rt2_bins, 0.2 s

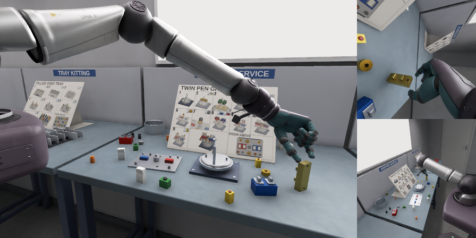R 618 -433 101, -31 -58 -75, 88 -48 0, 26, tips 15 18 124, 15 75 125, 6 44 74, -10 41 66, -21 39 59. Base. Camera 35 -445 311, 78 58 -23, 60 -80 1

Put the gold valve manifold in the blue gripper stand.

0 128 128 129 124 130 128 185 128 128 128 128 128 128 128 128 128 128 128 128 128 128 128 128 128 128
